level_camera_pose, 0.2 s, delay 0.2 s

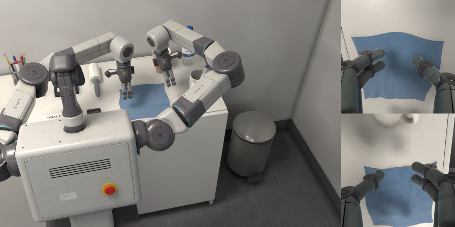R 8 1195 1383, 22 98 3, 23 -2 -97, 43, tips 0 -31 146, 12 30 146, -12 30 147. L -184 1229 1334, 0 100 -3, -24 2 97, 43, tips 0 31 146, 12 -29 146, -12 -29 146. Camera 2104, 1 71 70, 100 -1 0
R502799596522598503523498403043t500500500i500500500m500500500 L454807584500600497476502597043t500500500i500500500m500500500

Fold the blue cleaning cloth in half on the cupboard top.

R493806593502600499523499403043 L454807583500600498477502597044
